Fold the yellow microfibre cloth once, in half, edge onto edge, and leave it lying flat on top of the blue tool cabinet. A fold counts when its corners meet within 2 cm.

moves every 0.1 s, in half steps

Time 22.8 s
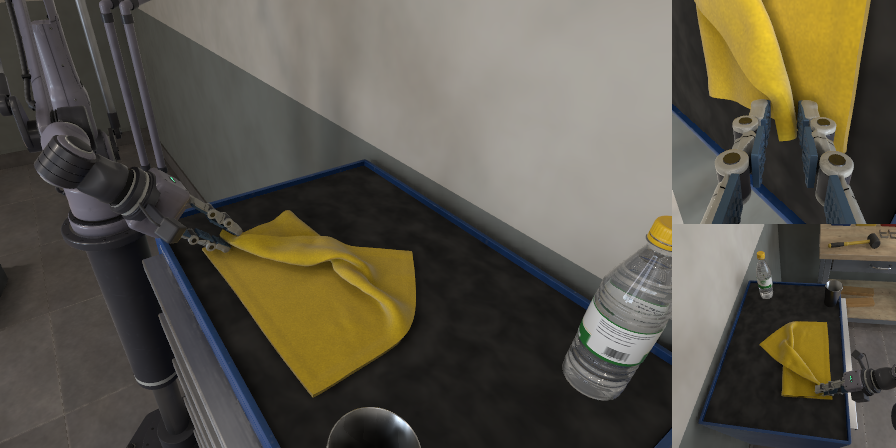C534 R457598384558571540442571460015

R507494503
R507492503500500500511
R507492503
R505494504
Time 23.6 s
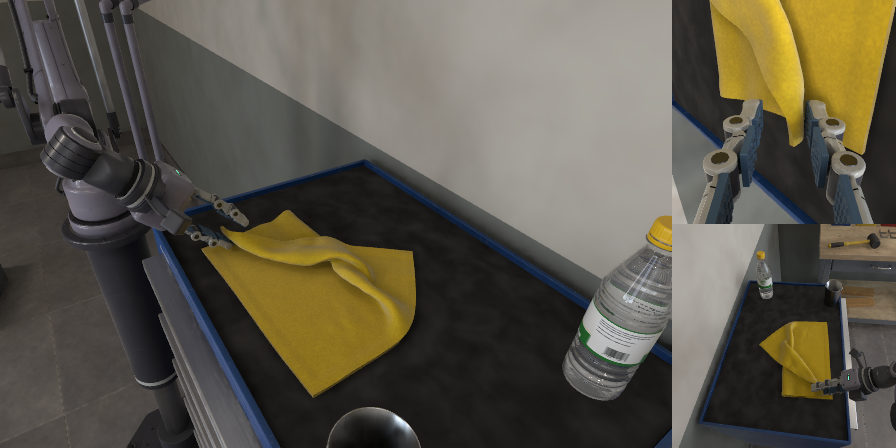C534 R459596386558571540442571459031

R492506494500498500479
R490506493
R490506493500502500493
R494504495500500500495
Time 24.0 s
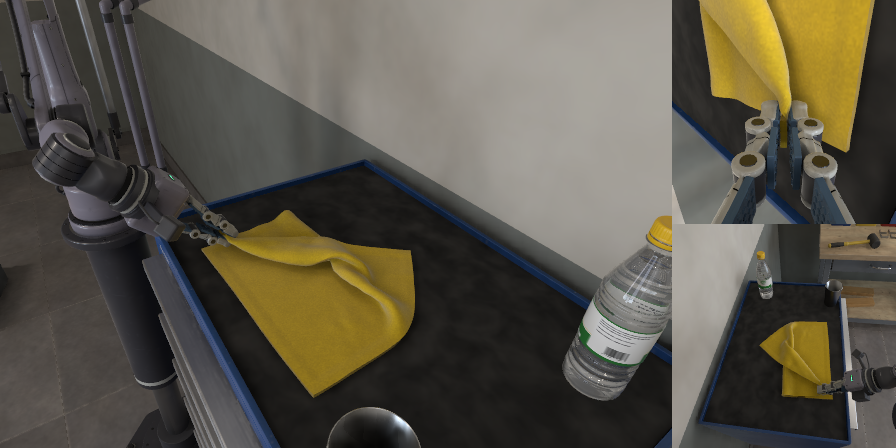C534 R457597384558571540442571459005

R495502496
hold
hold
R496498500
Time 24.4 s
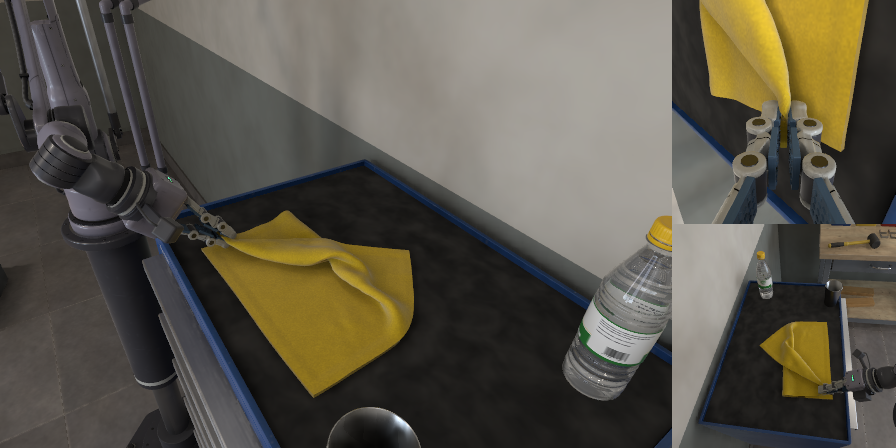C534 R457598384558571540442571459004

R492494498500502500490
R489494495
R487496494
R487500494
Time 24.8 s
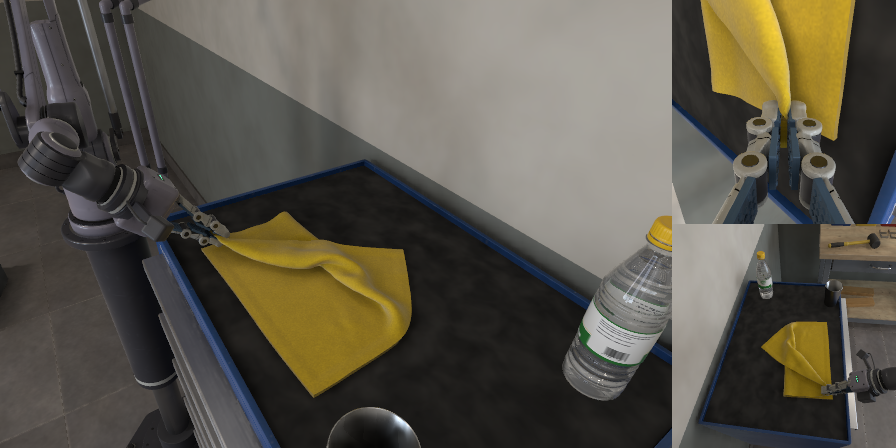C534 R454597383558571540442571460003

R487504494
R491506496
R495506497
R496504498
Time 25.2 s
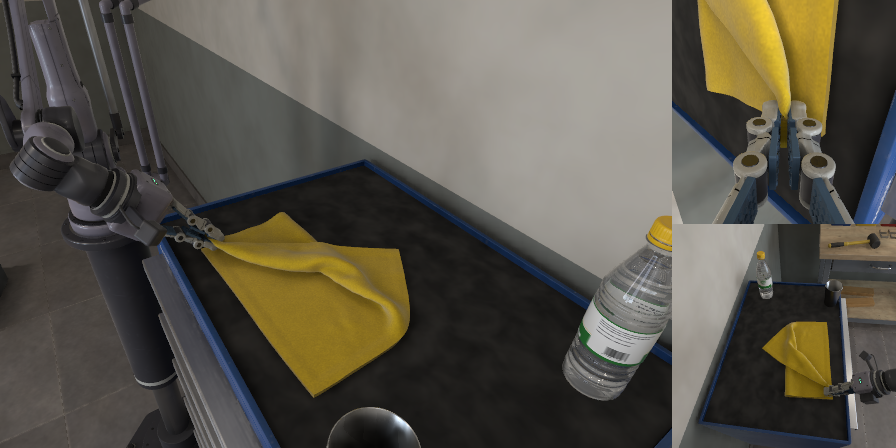C534 R452598382558571540442571459003

hold
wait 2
R502502501
R505504504500500500515
R506500505500500500510
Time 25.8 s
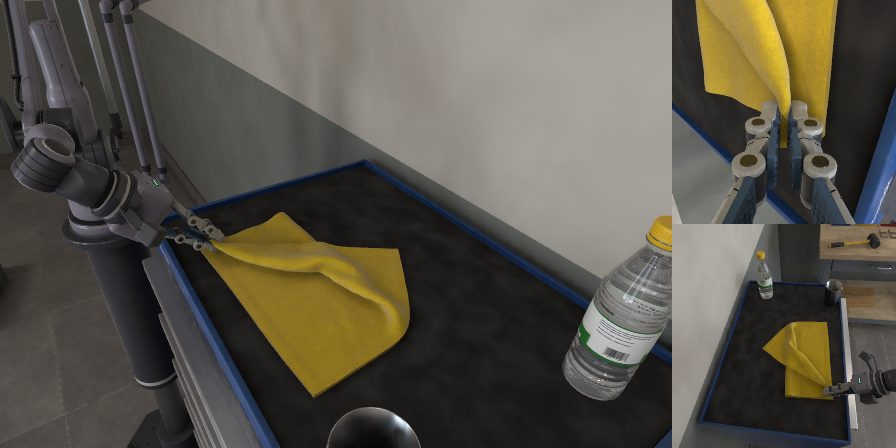C534 R452598382558571540442571459005

R506494505500500500513
R506490505
R507490503500500500511
R499490497
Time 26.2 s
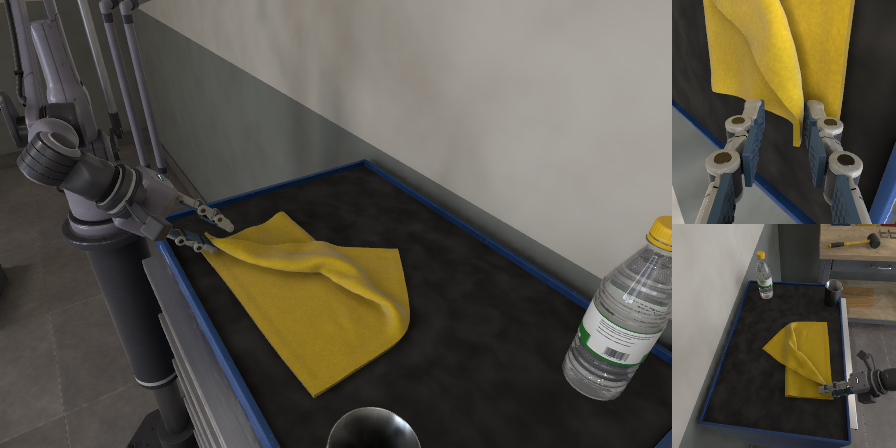C534 R454596383558571540442570459029

R490488493500500500503
R483484490
R480478486500500500504
R479472483
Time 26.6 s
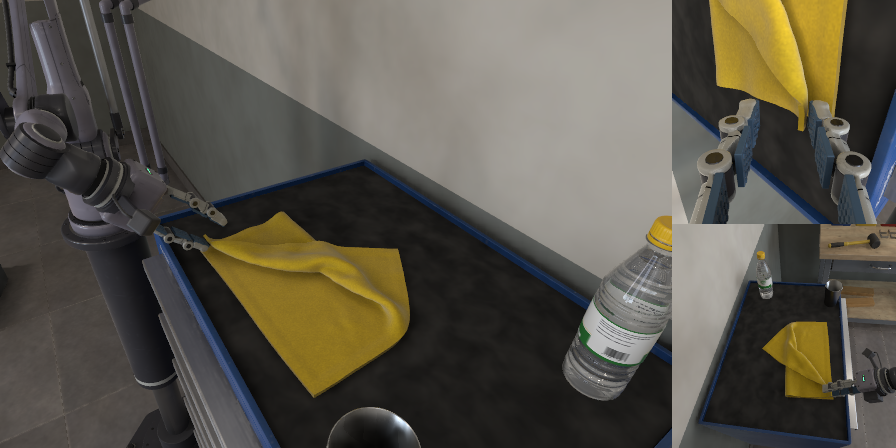C534 R451593381558571540442570459036

R479468483
R487480489
R497494496
hold
hold
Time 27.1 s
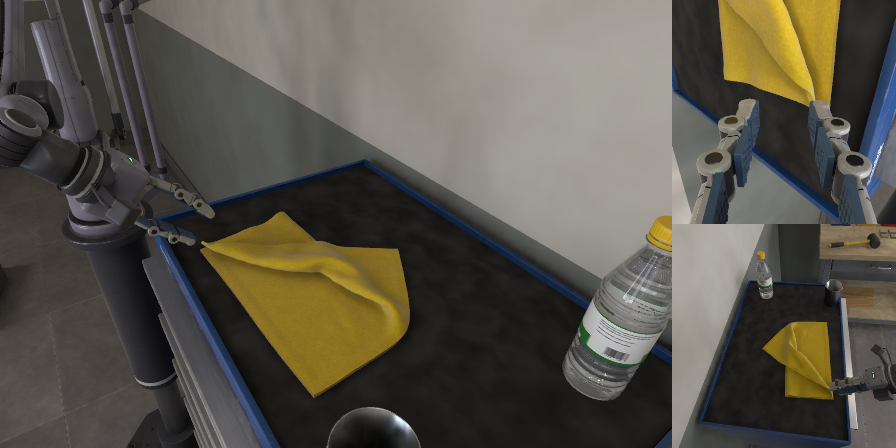C534 R448589379558571540442570459036

R510492498496494503500
R521484499493490505505
R529480499490486506500
R534480499488484506500
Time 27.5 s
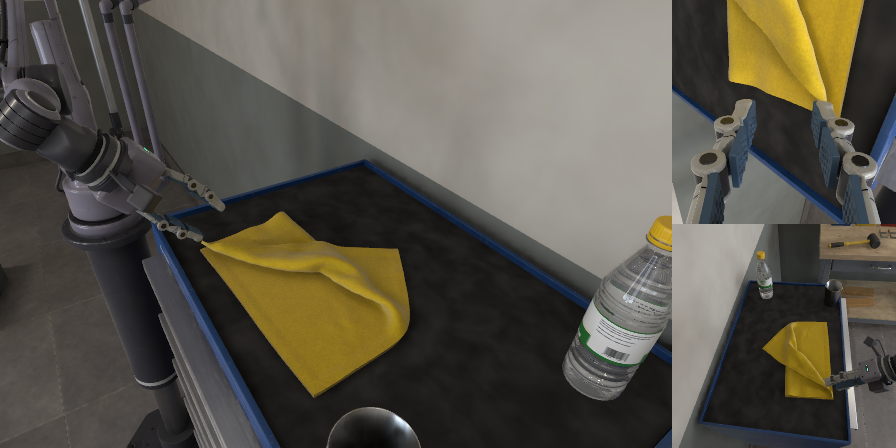C534 R452586378553575540442566452041

R538482499486484506500
R543484498486484506500
R549488499483482507500
R554492499482480509503
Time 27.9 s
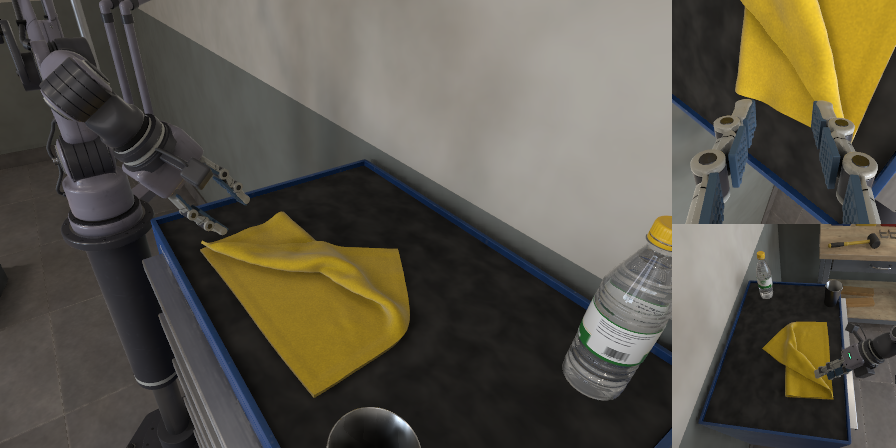C534 R462582378544582538446557438041

R558494499482478509503
R563494499482478509500
R566494501482478509496
R568496502482478509500
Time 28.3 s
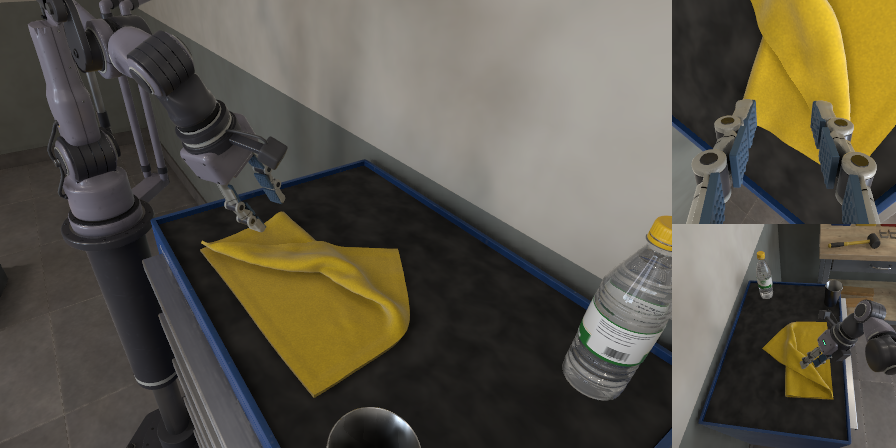C534 R477581378529590531455542421039

R570498503480478508500
R570498503480476508500
R569500504480476510500
R569502504480476510500
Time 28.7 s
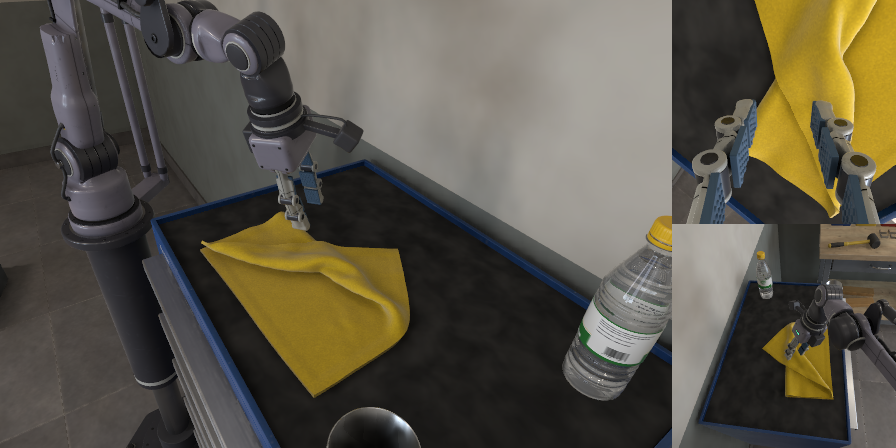C534 R493580379517596521468526409040

R568504506480476508500
R567510508480478508500
R565514509482478509500
R560516509482480509500
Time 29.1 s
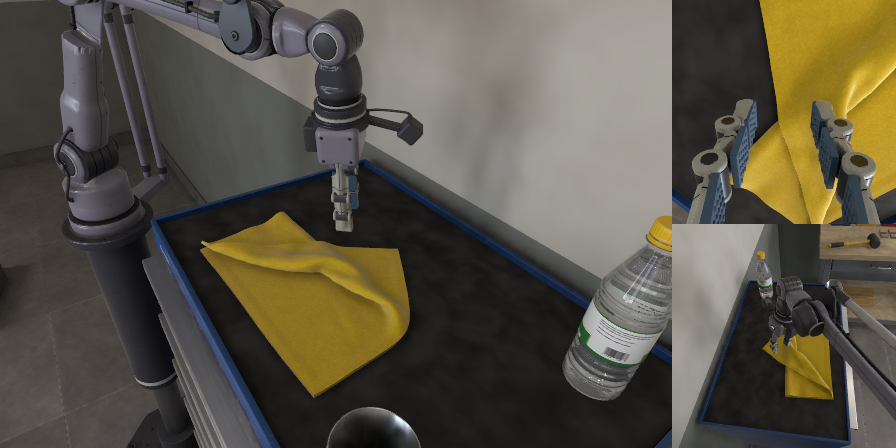C534 R507583381507599510484511402040

R556516507483482507500
R553516510486484506500
R545522508488486506500
R539526507491488505500
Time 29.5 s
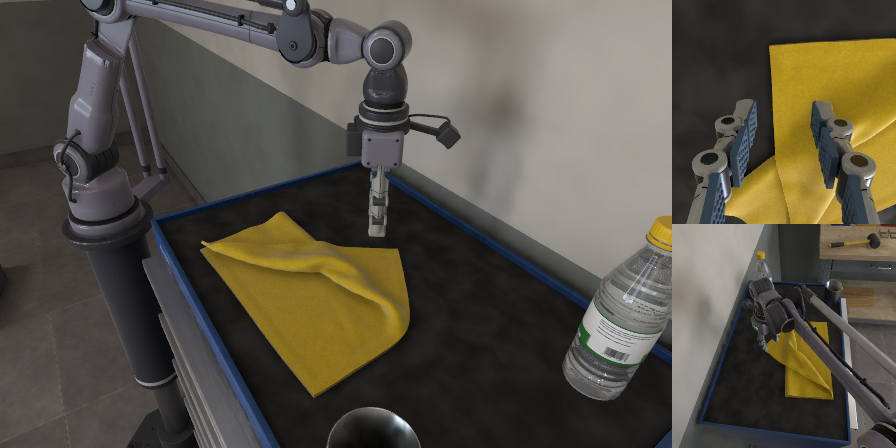C534 R518587383501600500495500400040

R532528507492490503500
R528528507494492504500
R516518503
hold
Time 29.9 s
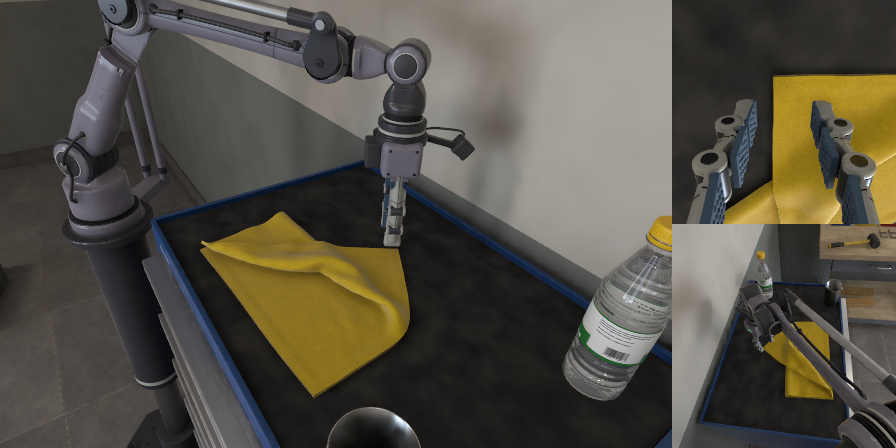C534 R523591384499600497499497400040

hold
hold
R499510497500498500500
R501520494500496500500
R501528494
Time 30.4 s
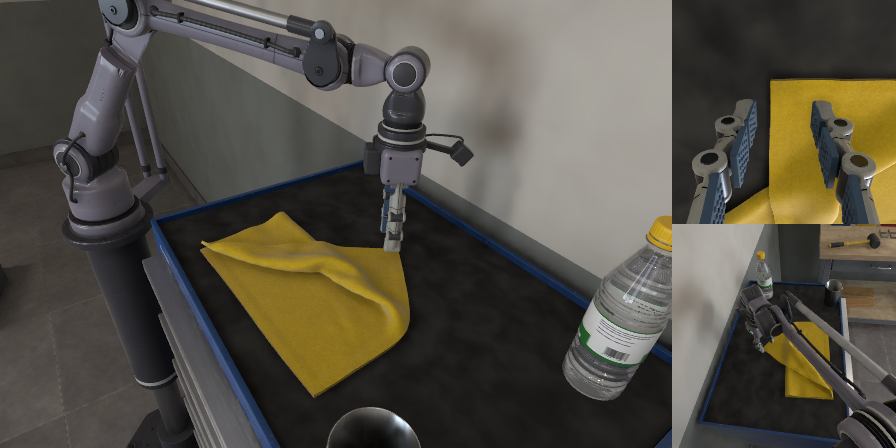C534 R523594383499600497501497400040

R500530496
R499526497
R500520500
R500516500
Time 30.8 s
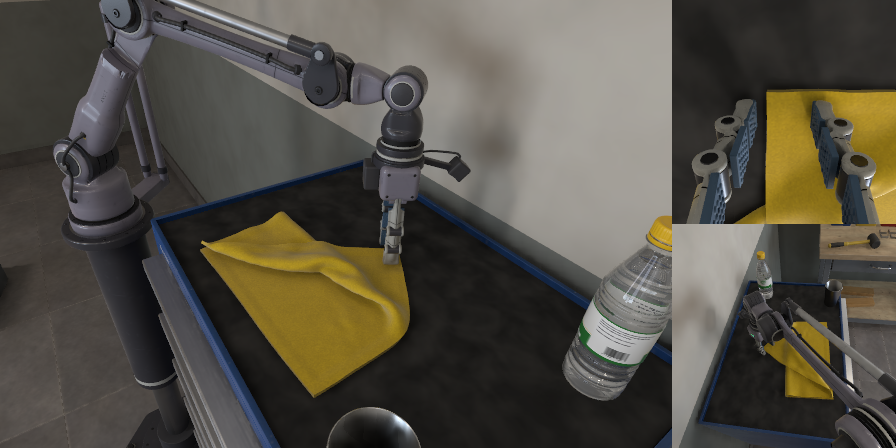C534 R523599383499600497501497400040

R500510500
hold
R500504500500500500496
hold
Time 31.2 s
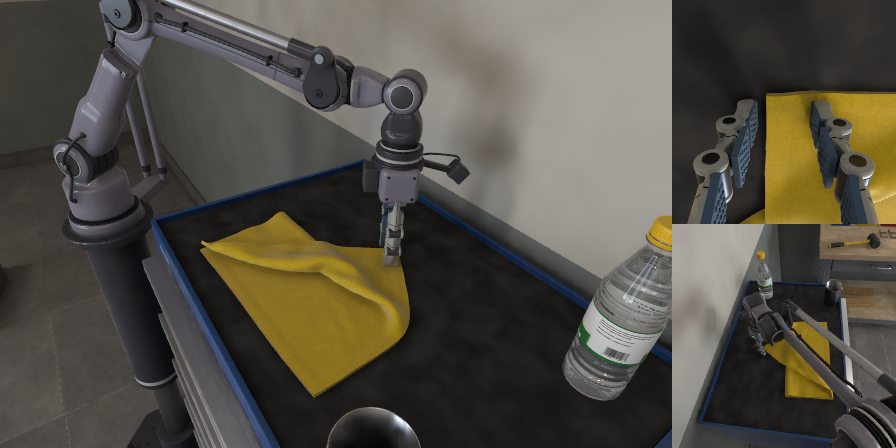C534 R523600382499600496501496400036

hold
R502504501500500500496
hold
hold
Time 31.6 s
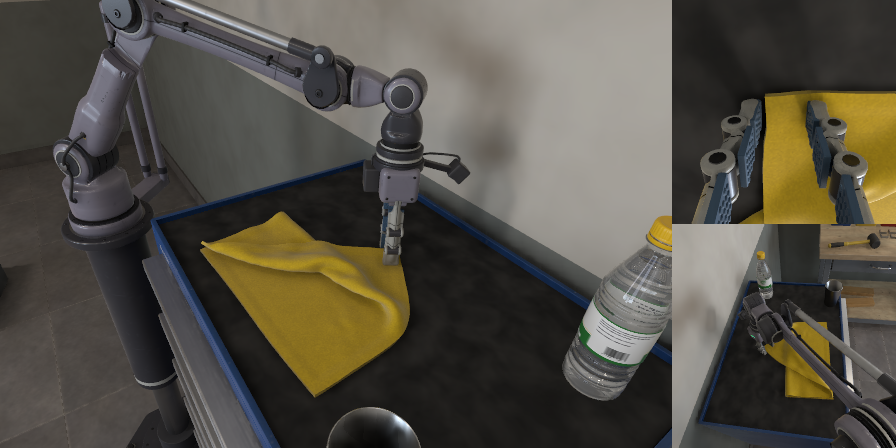C534 R523600382499600496501496400033

R500504500503500499496
hold
R502504501500500500497
hold
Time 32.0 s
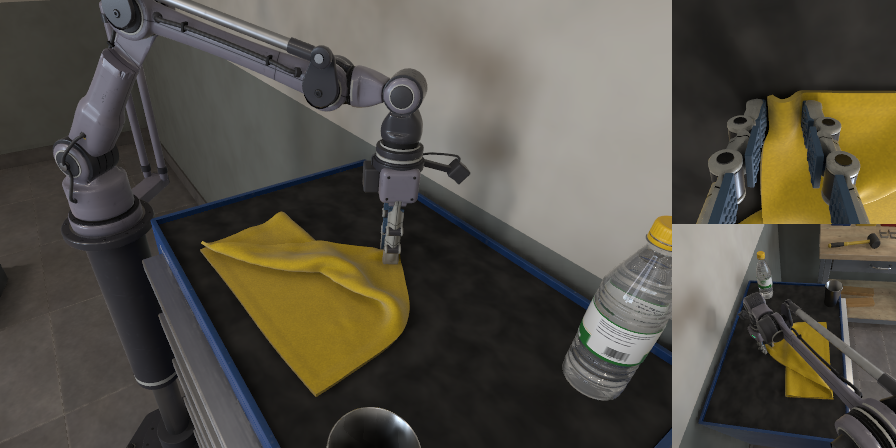C534 R523600382500600496501496400026

hold
hold
R500504500502500501497
R500506500502500501508
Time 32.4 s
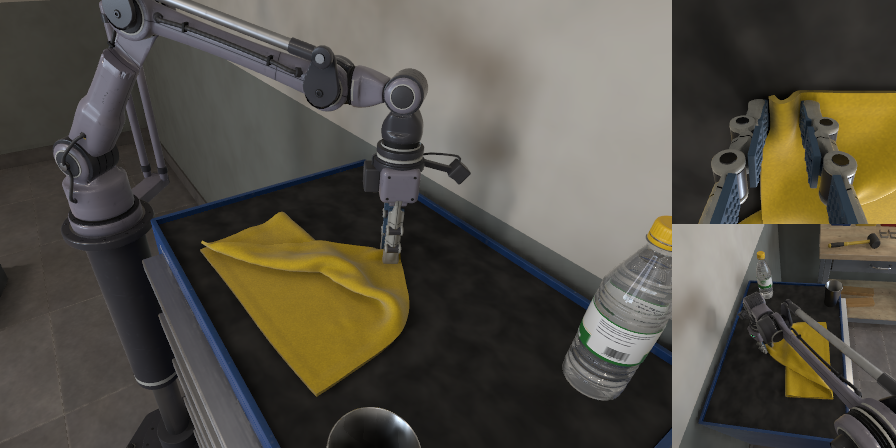C534 R523600382499600496501496400023

hold
hold
R500504500501500498496
hold
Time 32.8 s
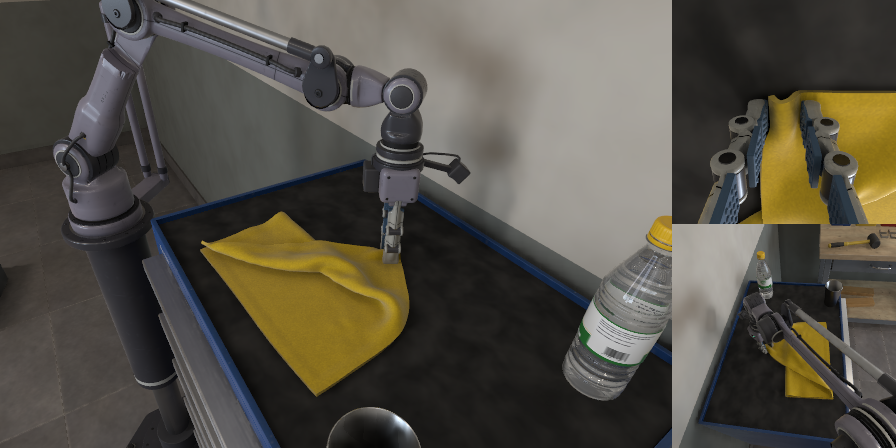C534 R523600382500600496501496400020

R500506500
hold
R500506500502500501496
hold
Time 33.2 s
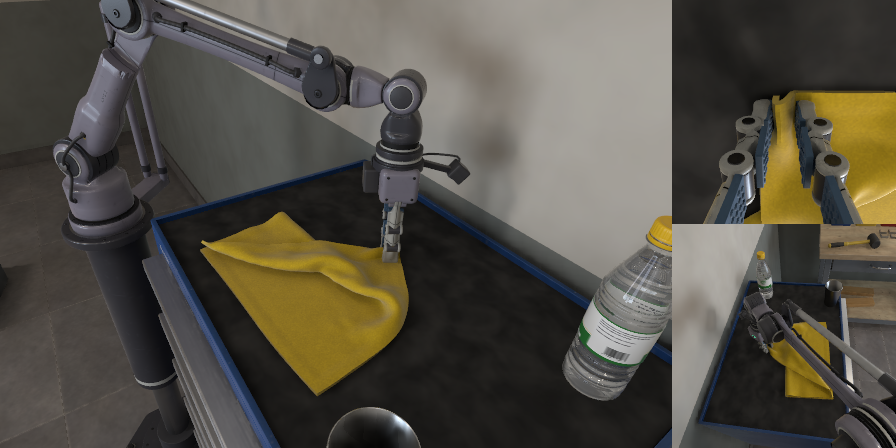C534 R523600382500600496501496400016

hold
hold
hold
hold
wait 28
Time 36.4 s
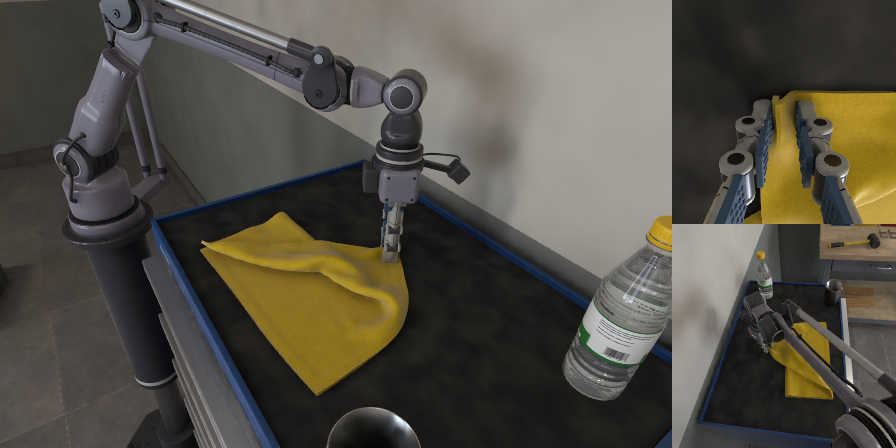C534 R523600382500600496501496400016

hold
hold
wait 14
R500504500500500500496
hold
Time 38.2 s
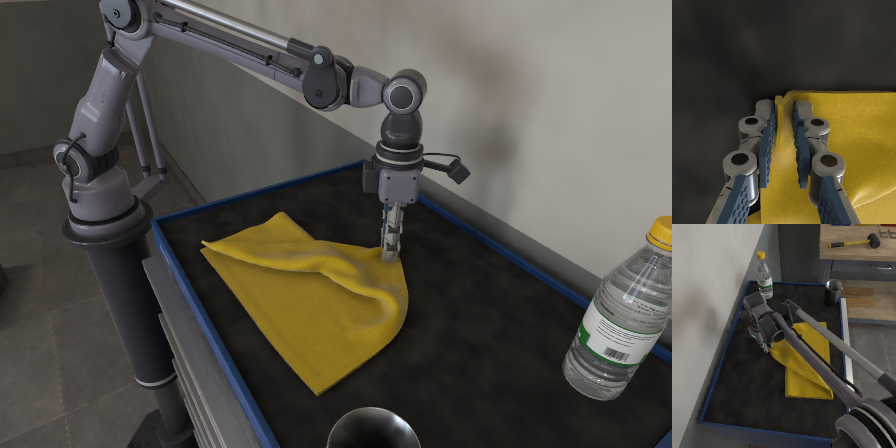C534 R523600382500600496501496400012

hold
hold
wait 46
R502506501502500501497
hold
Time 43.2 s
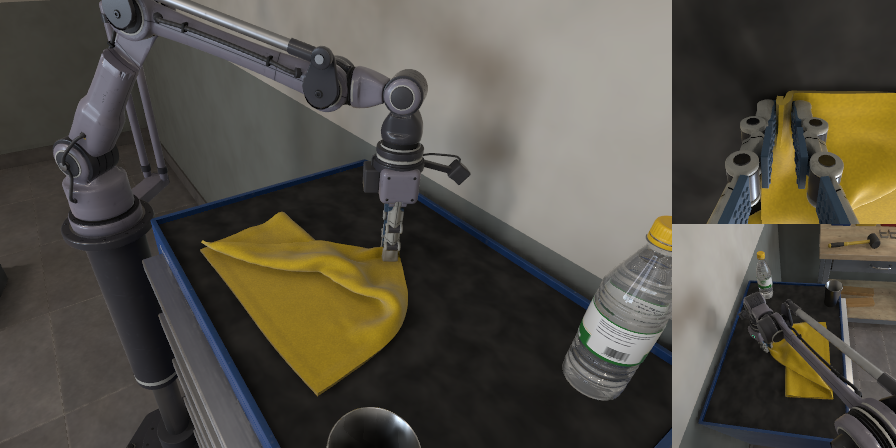C534 R523600382499600496501496400009

R500504500
R500504500500500500497
hold
hold
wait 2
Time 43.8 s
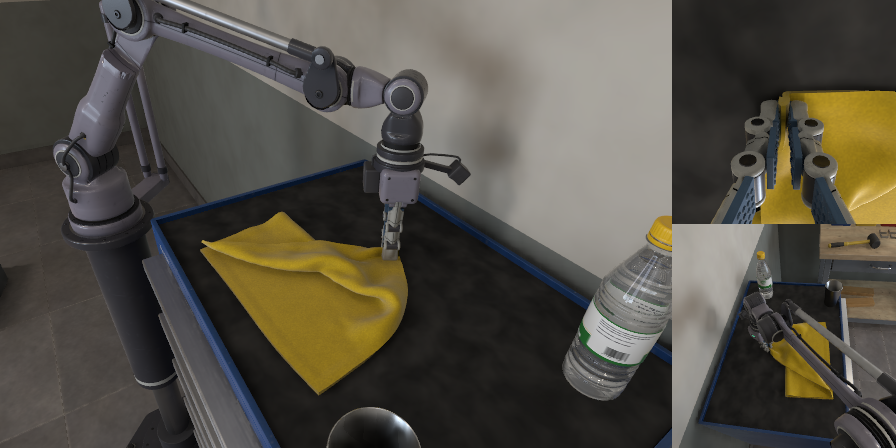C534 R523600382499600496501496400005

R502504501500500500490
hold
hold
R499504502
hold
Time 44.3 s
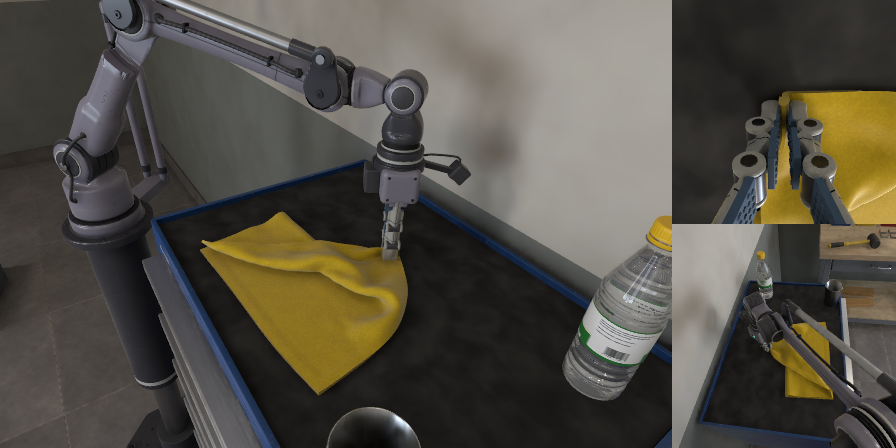C534 R523600382499600496501496400004

hold
hold
R501494494504500500500
R499486488509502500500
R500480482511504501500
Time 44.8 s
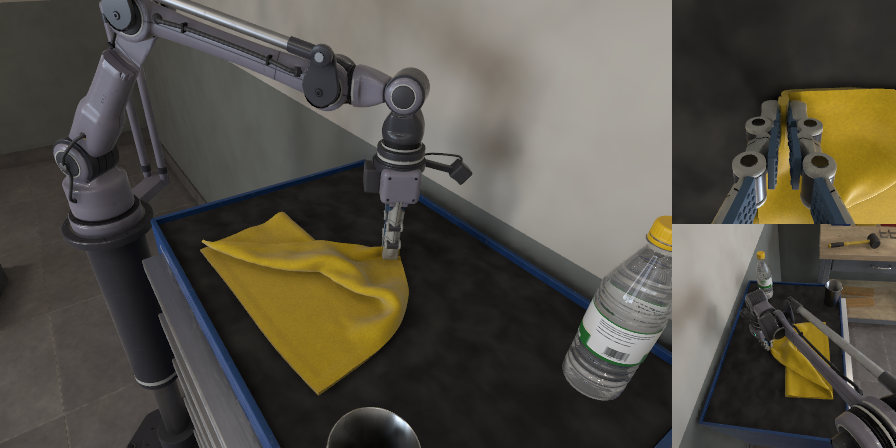C534 R523599381499600499500499400004

R498476481509506500500
R497476479510508498500
R496476476510510498500
R494476471512512499500
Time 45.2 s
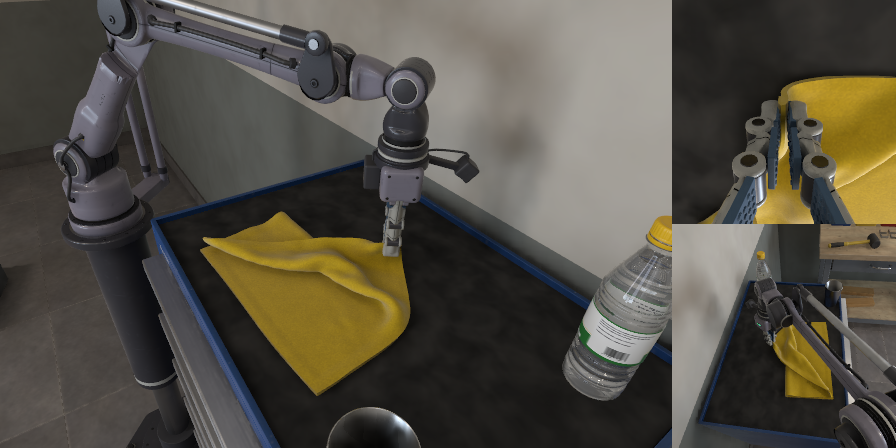C534 R522594376500600506495506400004

R492476470512512499500
R493480468512514499500
R496482467512516499500
R492484465514516498500
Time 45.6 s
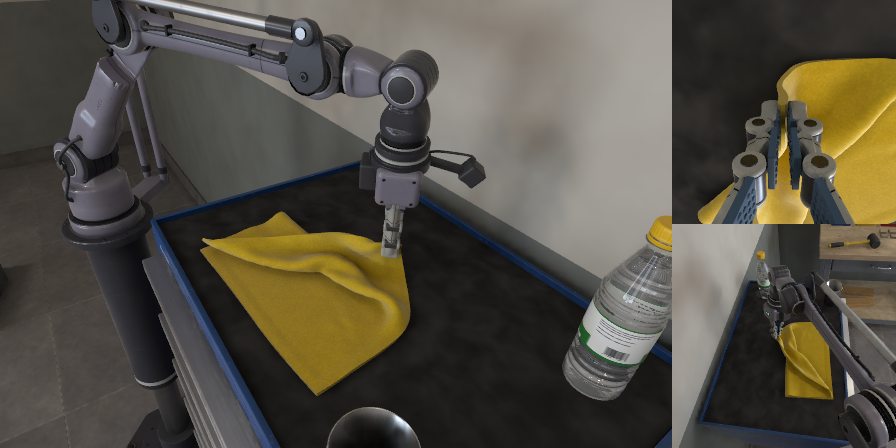C534 R521590370502599514486514402004

R491486464512516497500
R490486466512518497500
R488488465513518495500
R486490464513518495500
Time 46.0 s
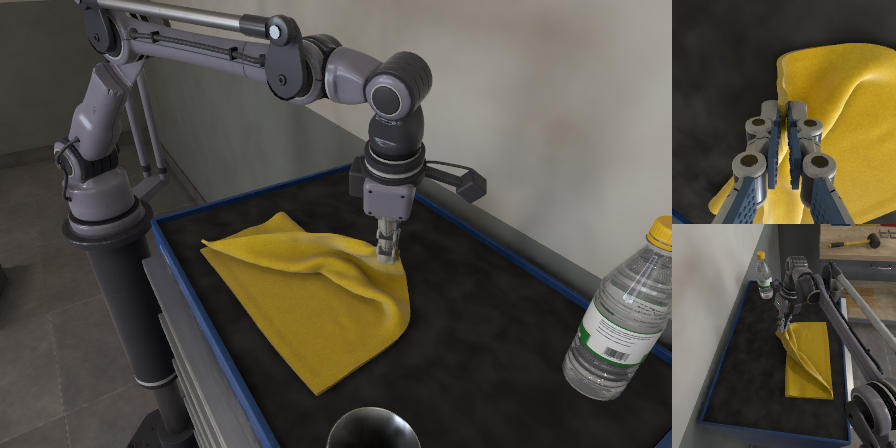C534 R519586362506597523474524406004

R486492464513518495500
R486494464513518495500
R485496466513518495500
R485498466513518495500
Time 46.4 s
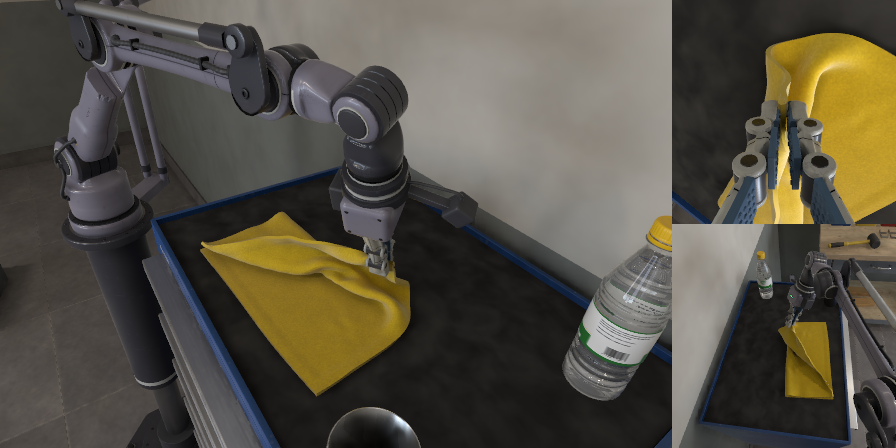C534 R515585353514593533462536415004

R486502469512518493500
R486504469512516493500
R483504470512516493500
R483504470512518493500
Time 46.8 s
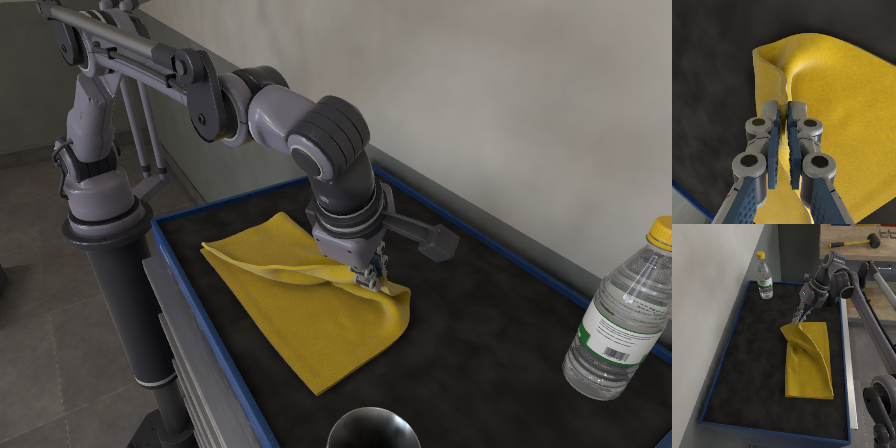C534 R512585347524589539454545424004

R484506472512518493500
R484508472511516492500
R485508471511514492500
R484508472511514492500
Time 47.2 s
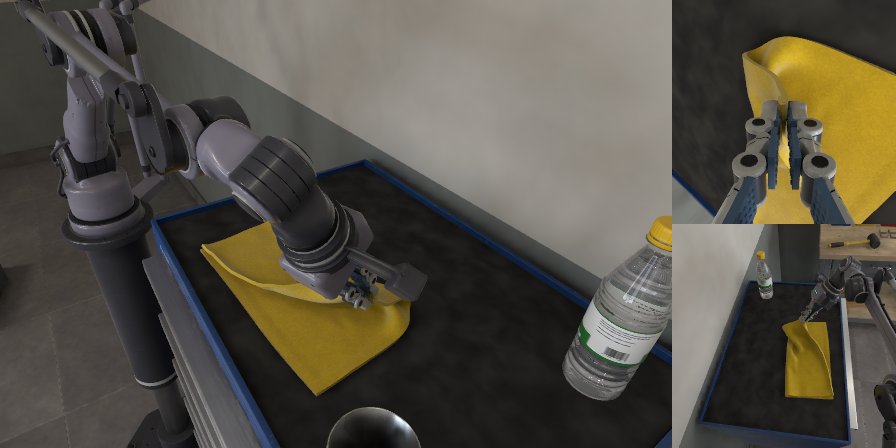C534 R508587340534584543448554434004

R486512473511514490500
R487514476511514490500
R487514476511512492500
R486516478508512493500
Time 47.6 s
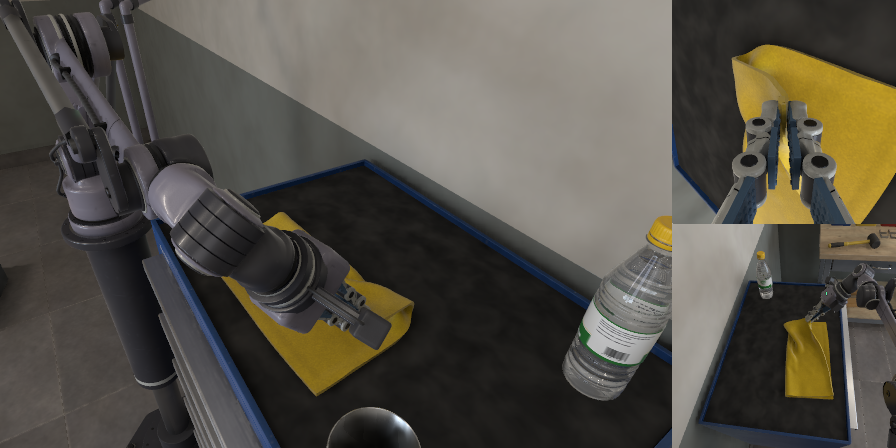C534 R506589336543578545446562443004

R488516479506512492500
R490516480506510492500
R490518480505510494500
R491520482504510495500
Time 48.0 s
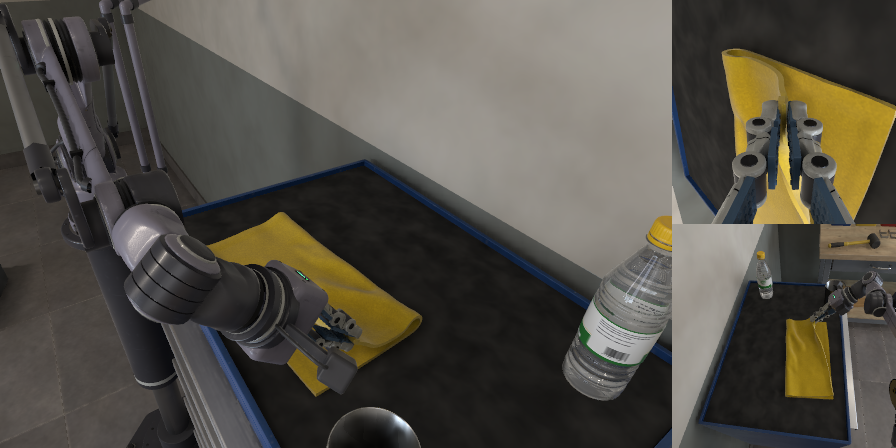C534 R503594330552573545445569452004

R493520483504508495500
R494512488504506497500
R499504497
hold
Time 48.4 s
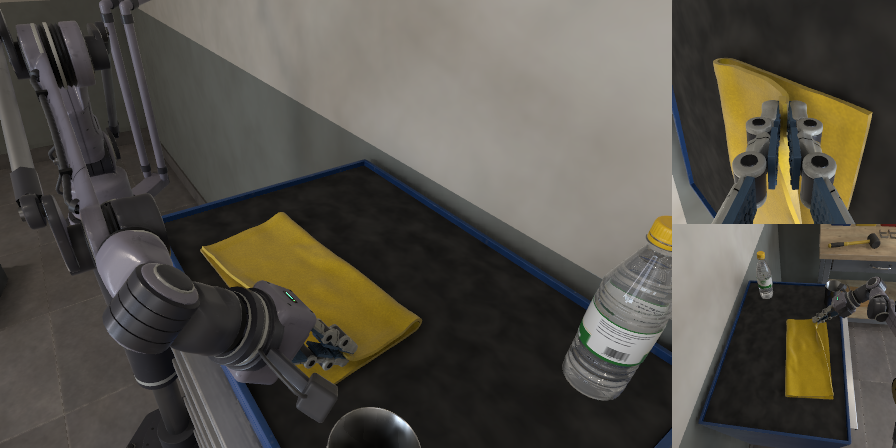C534 R501596328555571544445571456004

hold
hold
R496500498
R494500495
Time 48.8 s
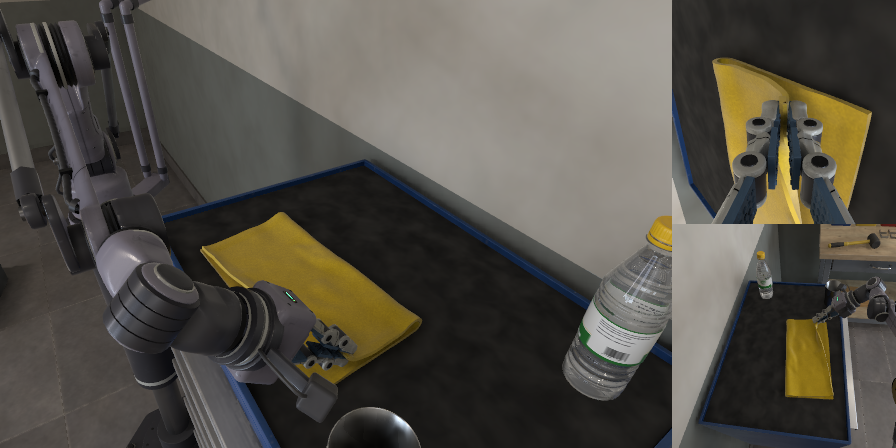C534 R501596328555571544445571456004

R490500493
R488500492
R486500491
R488502492
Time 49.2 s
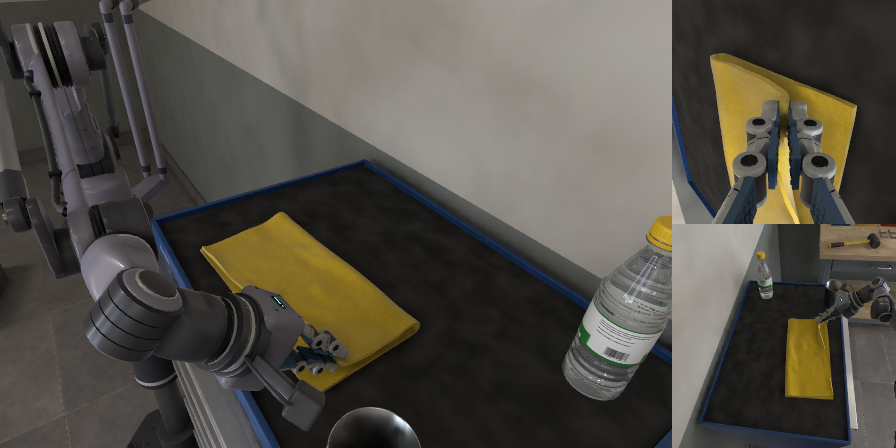C534 R499596326555571544445571456004

R490504493
R490506493
R492506494
R495506497
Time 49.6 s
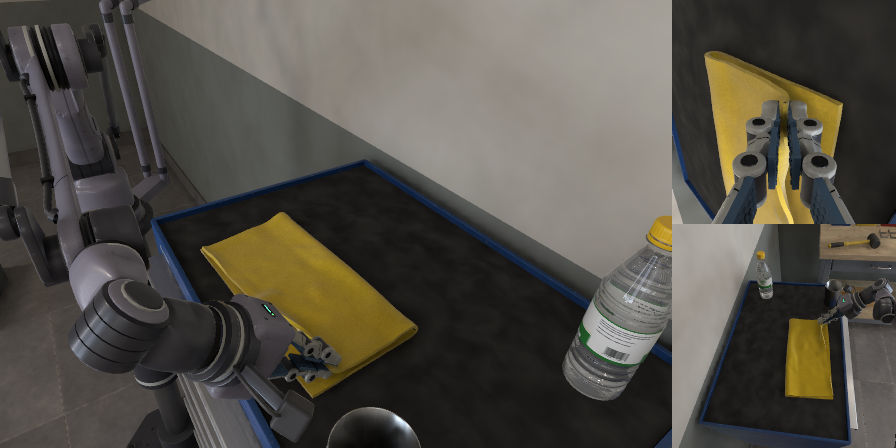C534 R497598325555571544445571456004

R496504498
hold
hold
hold
R504498502500500500515
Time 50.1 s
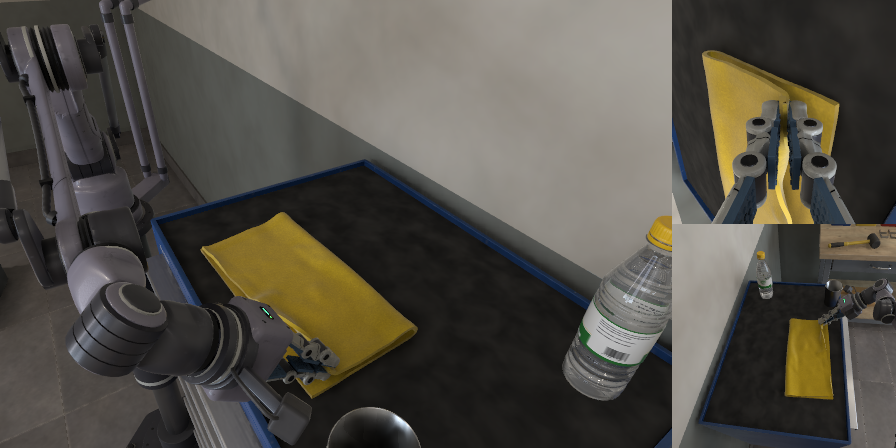C534 R496598325555571544445571456004

R506494505500500500522
R508492506
R506490505
R498490499500500500504
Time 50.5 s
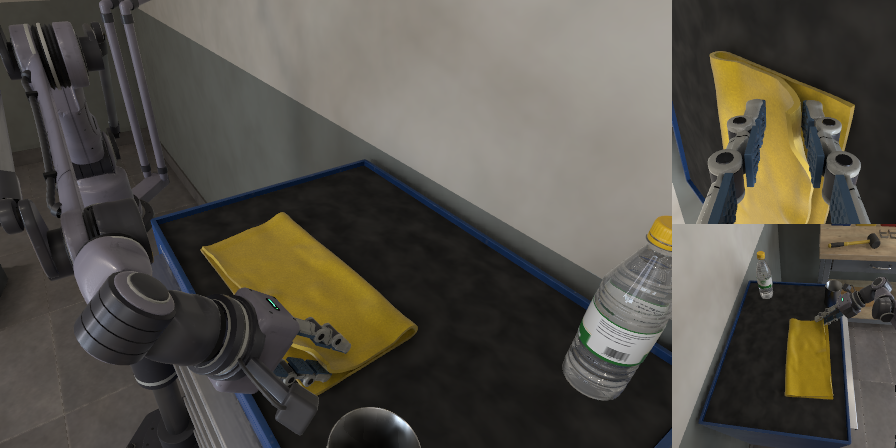C534 R498596326555571544445571456030

R490488493500500500507
R482484487
R480478486
R477472484500500500503
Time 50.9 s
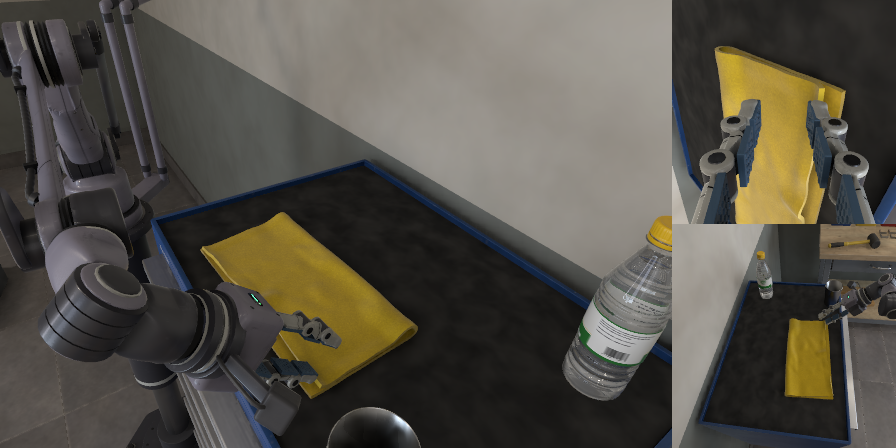C534 R494592323555571544445571456036

R477470487
R486480493
hold
hold
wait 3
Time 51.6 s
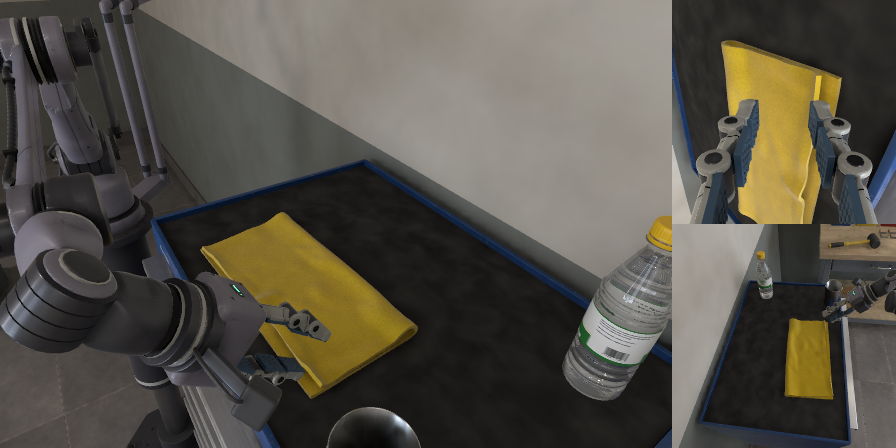C534 R492589322555571544445571456036

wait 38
R511500505
R522500509
R528502511
R527506513
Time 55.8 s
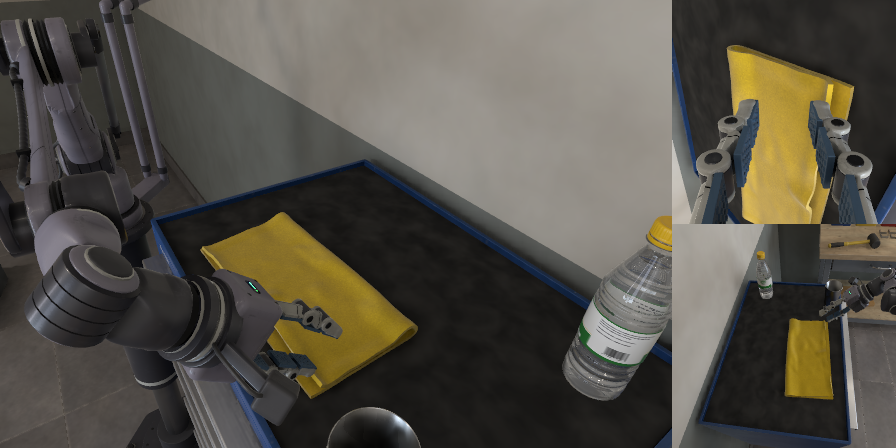C534 R495589323555571544445571456036

R529510514
R528512511
R523516511
R518520509
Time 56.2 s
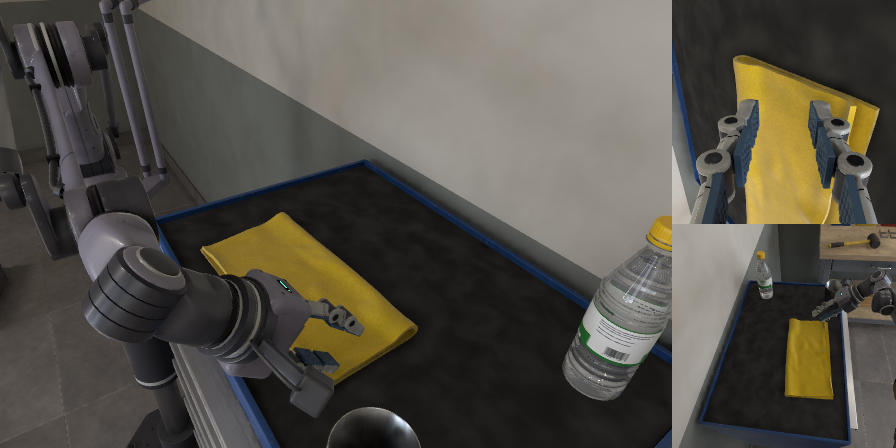C534 R501592326555571544445571456036

R510520503
R501516498
R494510495
R489506490
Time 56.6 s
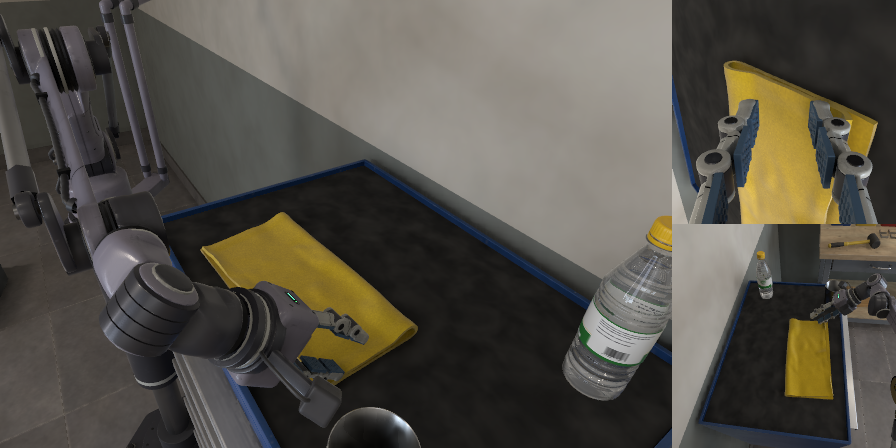C534 R502595326555571544445571456036

R487504489
R487502489
R487500489
R486500491
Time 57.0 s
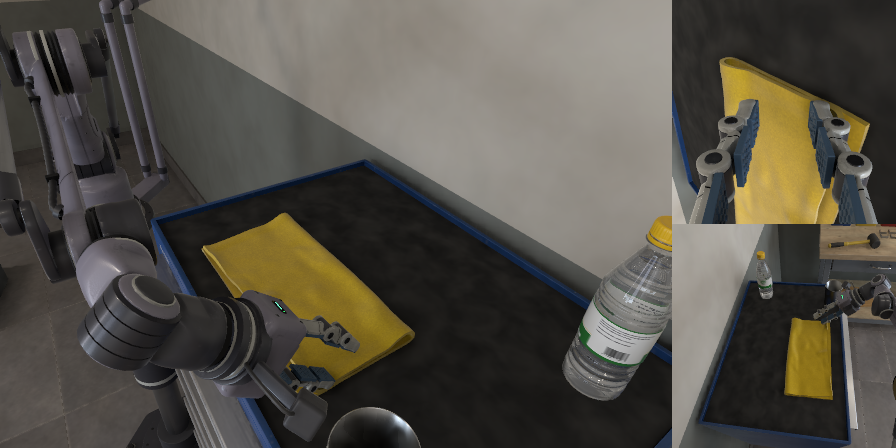C534 R499595324555571544445571456036

R486500491
R486500491
R483496490
R478490490
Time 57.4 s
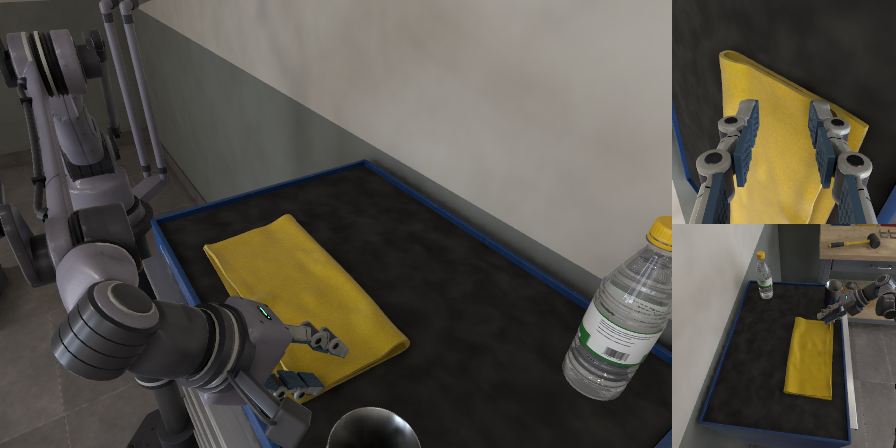C534 R496595322555571544445571456036

R470480492
R465474494
R462472495
R466474497
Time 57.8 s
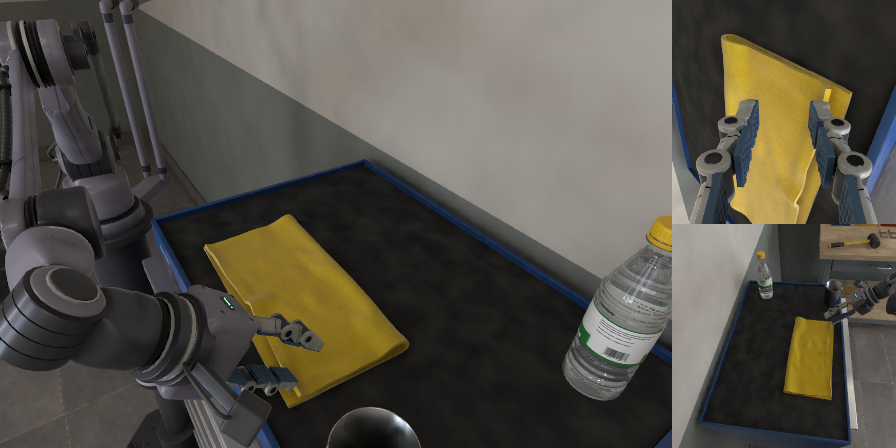C534 R489590320555571544445571456036

R479484497
hold
R500500500
hold
R499500502499500502509
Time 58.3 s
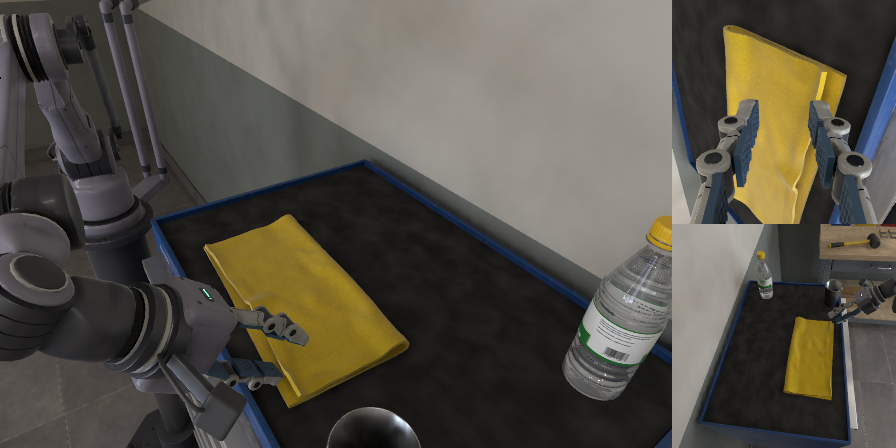C534 R486588320555571544445571456036

R497498505494500508500
R498496508489502514521
R497494512486504520500
R496494513482504523512
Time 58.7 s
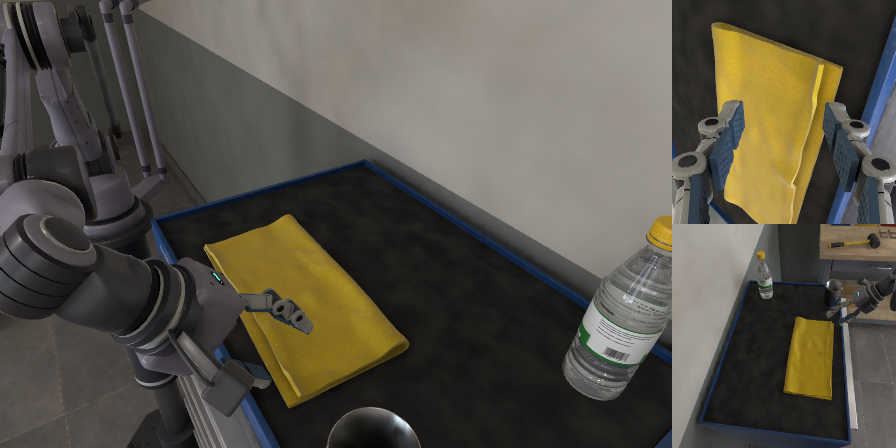C534 R485587322548579538438562452057

R498494514482502524500
R496494513481502526512
R495494515480504528500
R495494515480504528512
